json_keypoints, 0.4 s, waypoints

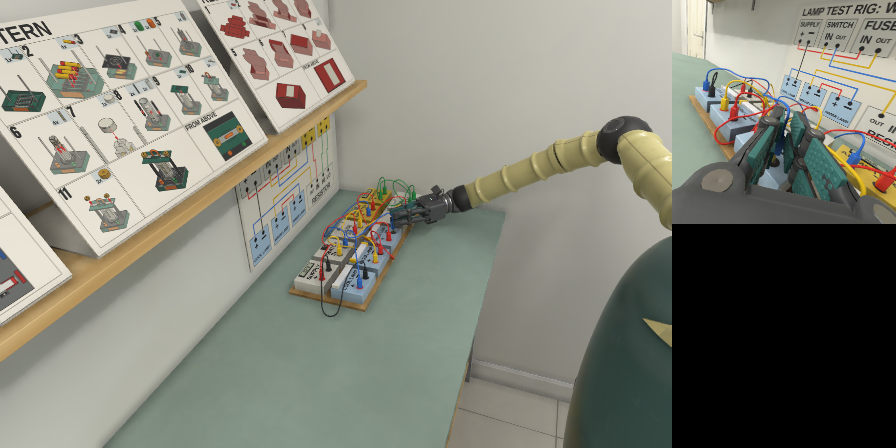R 910 -299 914, 35 93 -6, 94 -35 0, 11. Base. Camera 14 616 1647, 69 -52 -51, -63 -77 -6
{"arm": {"points": [867.5, -411.4, 921.1, 895.3, -293.9, 914.5, 924.4, -304.8, 914.5]}, "base": [0.0, 0.0, 0.000]}

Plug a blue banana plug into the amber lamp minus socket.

{"arm": {"points": [867.1, -412.0, 917.7, 900.4, -296.5, 910.8, 919.3, -303.7, 910.8]}, "base": [-0.1, 0.1, -0.001]}
